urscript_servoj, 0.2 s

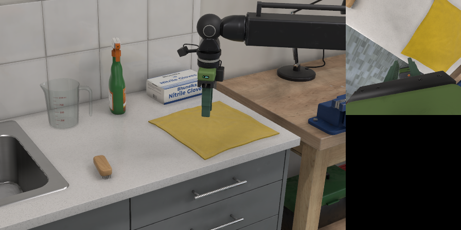R joints -8 258 -3 -90 4, 820 90 1078, 0 -5 -100, 5 -100 5, 31. Torso joints 834. Camera 572 1633 1777, 20 -89 -42, -97 -23 2
servoj([-0.1314, 0.258, -0.0470, -1.5781, 0.0772])
rq_move(184)
set_torso([0.834])

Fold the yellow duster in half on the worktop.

set_torso([0.806])
